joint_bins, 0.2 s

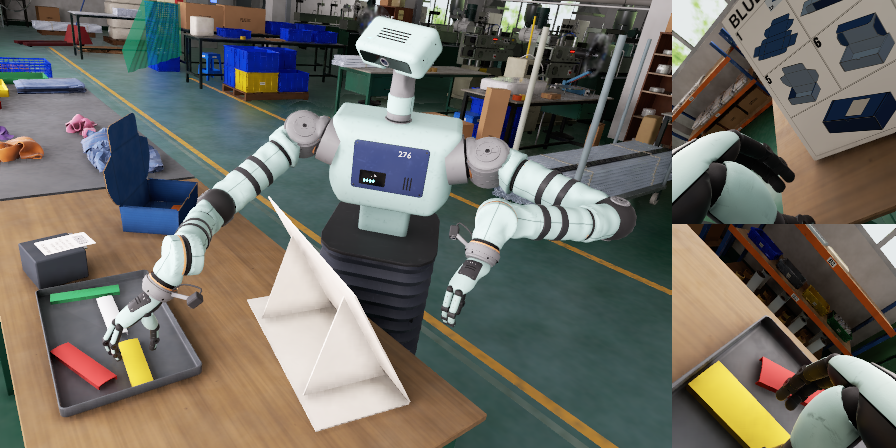R joints 50 39 -23 68 46 -98 93, 642 -378 839, 0 0 -100, 70 -72 0, 48, tips 13 9 104, 18 69 105, 4 69 105. L joints 56 73 -48 129 77 -78 72, 461 192 942, 0 0 -100, -93 38 0, 32, tips 12 -17 104, 18 -61 105, 4 -62 105. Torso joints 231. Base. Camera 1299 93 1462, -90 -16 -40, -22 97 10

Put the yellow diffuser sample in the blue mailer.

128 126 126 122 124 136 126 160 128 127 128 128 129 128 128 130 128 128 128 128 128 128 128 128 101 128 128 128 128 128 128 128 128 128 128 128 128 128
